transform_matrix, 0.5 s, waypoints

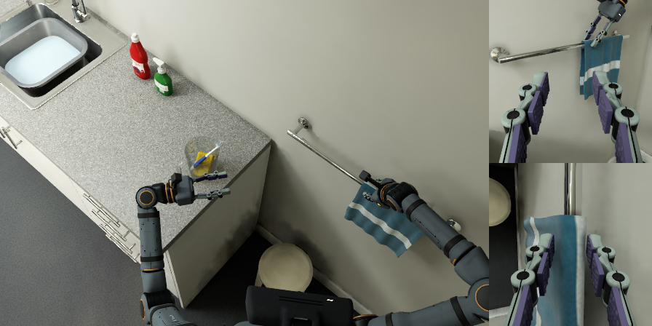R 523 -356 230, 54 -1 -84, 64 -65 42, 33. L 559 111 259, 9 -99 9, -100 -9 0, 44. Camera -105 162 1505, 50 -8 -86, -9 -100 5
right matrix: 0.553 0.636 0.539 0.523 0.760 -0.650 -0.013 -0.356 0.342 0.416 -0.842 0.230; gripper: 0.033
left matrix: -0.005 -0.996 0.091 0.559 0.089 -0.091 -0.992 0.111 0.996 0.003 0.089 0.259; gripper: 0.044

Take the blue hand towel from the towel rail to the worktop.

right matrix: 0.543 0.640 0.544 0.537 0.768 -0.640 -0.013 -0.357 0.340 0.425 -0.839 0.215
left matrix: -0.005 -0.996 0.090 0.559 0.089 -0.090 -0.992 0.112 0.996 0.003 0.089 0.259
